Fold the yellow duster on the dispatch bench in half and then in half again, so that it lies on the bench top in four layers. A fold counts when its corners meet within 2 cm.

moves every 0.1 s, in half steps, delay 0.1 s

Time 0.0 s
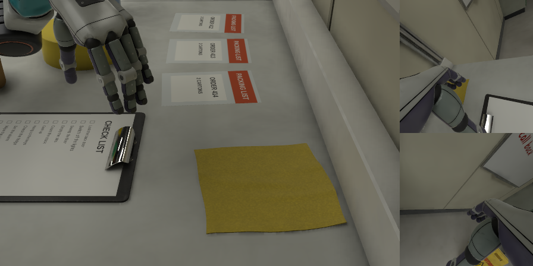C533 R425561288500600500570500428093t515490622i521603619m504605623r487605619l472601598e332513269 L467568381500600500430500572093t515510622i521397619m504395623r487394619l472398598e416573450

hold
L510502500500496500500
L527506499500488500500
L547510498500478500500
R499498502 L563512497500472500500
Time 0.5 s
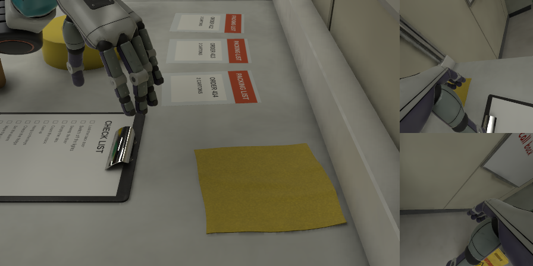C533 R425561288500600500570500428093t515490622i521603619m504605623r487605619l472601598e332513269 L471570380500600500426500567093t515510622i521397619m504395623r487394619l472398598e417572450

L571514495500468500500
L573514496501468498500
L573516496499468497500
L572516494498468499500
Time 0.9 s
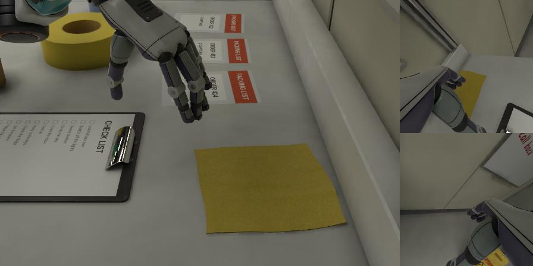C533 R425561288500600500570500428093t515490622i521603619m504605623r487605619l472601598e332513269 L487573379499600501412499547093t515510622i521397619m504395623r487394619l472398598e422566448

L572516494498468499500
L574514495499466497500
L574516495501466498500
L572516494500468500500
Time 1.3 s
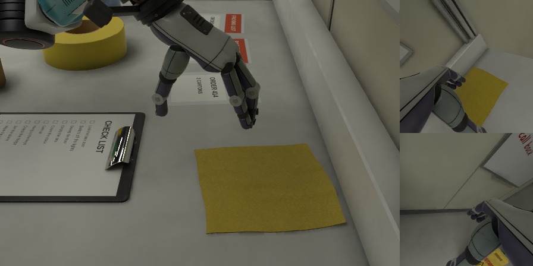C533 R425561288500600500570500428093t515490622i521603619m504605623r487605619l472601598e332513269 L501576378499600500404499527093t515510622i521397619m504395623r487394619l472398598e427565438

L569528494498470499500
L566548496499470497500
L554554496501474498500
L539548495501482498500
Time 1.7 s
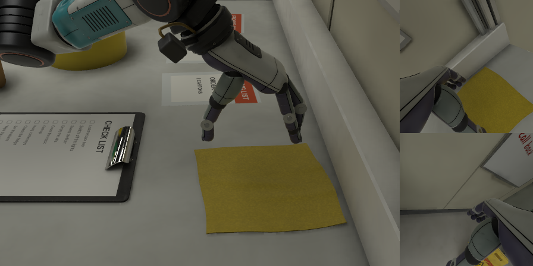C533 R425560288500600500570500428093t515490622i521603619m504605623r487605619l472601598e332513269 L518585377498600500400498501093t515510622i521397619m504395623r487394619l472398598e432566424

L523530499501490498500
L508512498
hold
hold
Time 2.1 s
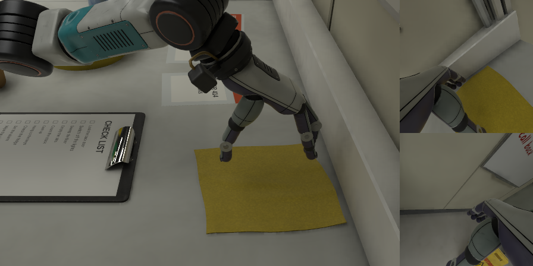C533 R425560288500600500570500428093t515490622i521603619m504605623r487605619l472601598e332513269 L523590376498600500400498494093t515510622i521397619m504395623r487394619l472398598e433567418

hold
Le500492510
Le503480521
Le504470527
Le505466525
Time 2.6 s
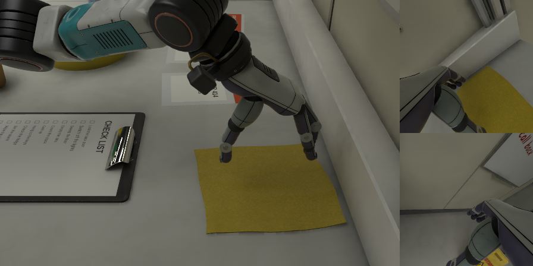C533 R425561288500600500570500428093t515490622i521603619m504605623r487605619l472601598e332513269 L522591376499600500400499494093t515510622i521397619m504395623r487394619l472398598e433565421

L500498500498500499500e503466524
Le503466521
Le503468517
Le504466515
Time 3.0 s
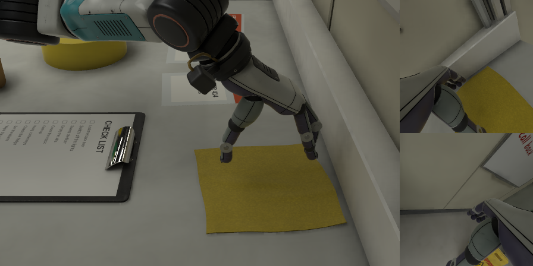C533 R425560288500600500570500428093t515490622i521603619m504605623r487605619l472601598e332513269 L523590376499600500400499494093t515510622i521397619m504395623r487394619l472398598e434558426

Le504468512
Le503472509
Le502472508
Le504470505
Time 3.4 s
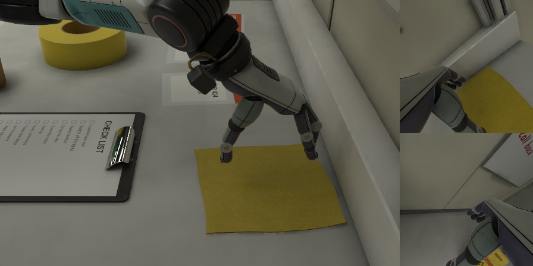C533 R425561288500600500570500428093t515490622i521603619m504605623r487605619l472601598e332513269 L523590376499600500400499494093t515510622i521397619m504395623r487394619l472398598e435551428

L499498502
hold
hold
hold
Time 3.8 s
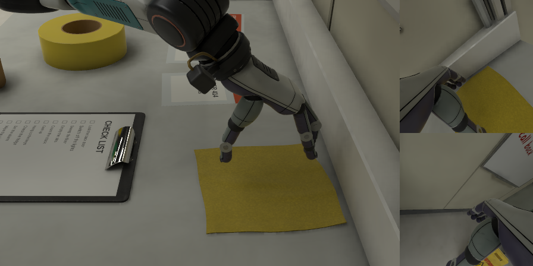C533 R425561288500600500570500428093t515490622i521603619m504605623r487605619l472601598e332513269 L523591376499600500400499494093t515510622i521397619m504395623r487394619l472398598e435547429

L498502499
L496516499500498500500
L494528498
L492530497
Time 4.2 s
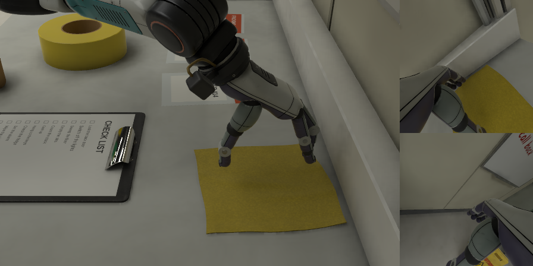C533 R425561288500600500570500428093t515490622i521603619m504605623r487605619l472601598e332513269 L522593376499600500400499493093t515510622i521397619m504395623r487394619l472398598e435548429

L492520497
L496502499502498501500
hold
L500500500500500500500
